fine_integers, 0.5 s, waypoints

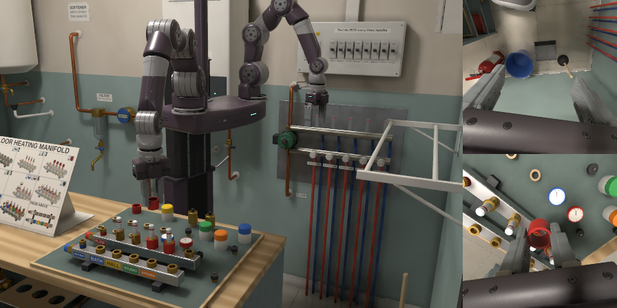R 261 -533 1041, 0 1 -100, 38 93 1, 31. L 323 257 1153, 0 0 -100, 0 100 0, 94. Base. Camera 1166 -1248 1505, -62 73 -28, 76 65 0
26083,-53260,104118,6025,30826,104,3095,32324,25676,115342,-2,-31399,21,9400,0,0,0

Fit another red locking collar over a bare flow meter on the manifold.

24578,-58940,100337,7901,30402,-19,0,32332,25646,115345,-1,-31393,8,9400,3,-19,-2
